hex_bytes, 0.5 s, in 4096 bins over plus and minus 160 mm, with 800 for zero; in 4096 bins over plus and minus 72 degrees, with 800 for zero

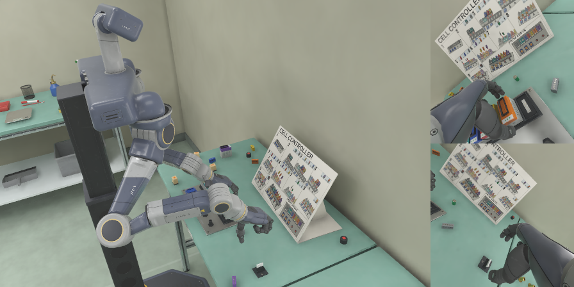R 47 835 874, 0 100 0, 89 0 46, 75, tips 15 2 124, 24 92 125, 6 91 125, -10 40 66, -22 39 59. L -48 917 1162, 0 100 0, -92 0 -38, 71, tips 15 -3 124, 23 -89 125, 6 -89 125, -10 -42 58, -21 -41 53. Base. Camera 986, -5 49 87, 100 9 0

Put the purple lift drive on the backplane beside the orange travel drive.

80080080080080080037C8008008008008008008008008008008008008008008003B360D5DA7FB7B581C3908008008008008008008017FB80D80280B83980E824835800800800
